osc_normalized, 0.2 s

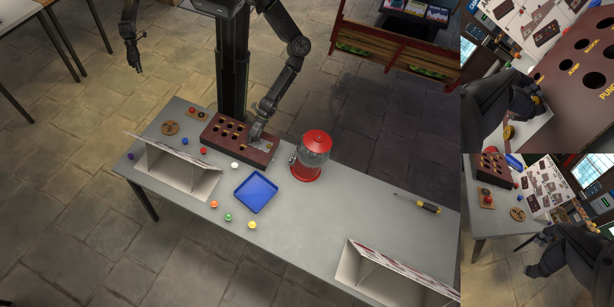R 396 -297 1013, 0 0 -100, 76 65 0, 50, tips 13 8 104, 20 71 106, 5 71 105, -8 34 56, -18 33 50. L 440 410 874, 1 -1 -100, -99 14 -1, 14, tips 13 -24 104, 19 -50 103, 5 -53 105, -8 -34 51, -17 -33 47. Base. Camera 1252 720 2090, -47 -25 -84, -48 88 0

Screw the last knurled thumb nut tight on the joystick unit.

[0.005, -0.002, -0.002, 0.000, 0.000, 0.000, -0.25, 0.000, 0.000, 0.000, 0.000, 0.000, 0.000, 0.000, 0.000, 0.000, 0.000, 0.000, 0.000, 0.000, 0.000, 0.000, 0.003, 0.013, 0.003, 0.006, -0.002, -0.217, 1.00, -0.006, -0.004, -0.003, 0.000, 0.008, 0.001, 0.000, 0.000, 0.000, 0.000, 0.001, -0.007, -0.001, 0.000, -0.007, 0.000, -0.001, -0.001]
